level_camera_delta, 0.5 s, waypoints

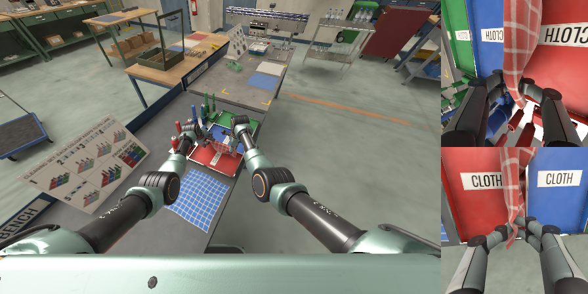R 72 685 516, -6 99 13, 43 -9 90, 0, tips 0 -8 144, 12 6 145, -12 7 145. L -71 693 586, 28 85 45, -37 53 -77, 0, tips 0 8 145, 12 -7 145, -12 -7 146. Base. Head 0 52. Camera 774, 0 79 61, 100 0 0

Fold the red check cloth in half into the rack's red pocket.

R483533466490500509500t500501500i500498499m500497499 L485530468487501504500t500497500i500503499m500503499 B500500500 E500501
